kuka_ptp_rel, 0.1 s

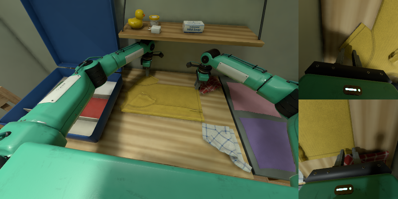R joints 78 34 -83 76 80 -87 -48, 699 -221 38, 0 1 -100, 100 0 0, 25. L joints 78 11 -77 45 75 -89 -57, 784 123 36, -1 0 -100, -100 0 1, 25. Torso joints 557. Base. Head 9 52. Camera 132 11 561, 61 9 -79, 15 -99 0

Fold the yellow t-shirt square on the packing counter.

R: PTP_REL {A1 -0.24, A2 -0.26, A3 -0.02, A4 -0.77, A5 -0.15, A6 0.30, A7 -0.49}
L: PTP_REL {A1 -0.01, A2 -0.78, A3 0.01, A4 -1.70, A5 -0.10, A6 0.37, A7 -0.87}
